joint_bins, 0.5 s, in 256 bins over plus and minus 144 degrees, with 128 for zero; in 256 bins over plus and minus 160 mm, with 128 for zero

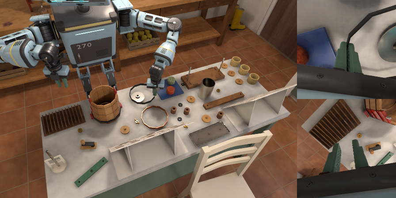R joints 131 51 -95 116 107 -94 91, 418 -224 300, 0 0 -100, 43 90 0, 24. L joints 113 54 -119 106 -97 63 24, 454 308 42, 1 0 -100, -48 -88 0, 3. Torso joints 459. Base. Camera 1258 -109 1094, -57 26 -78, 39 92 3

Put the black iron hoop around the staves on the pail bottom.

127 125 130 129 128 128 111 51 139 127 133 132 138 139 127 0 127 128 128 128
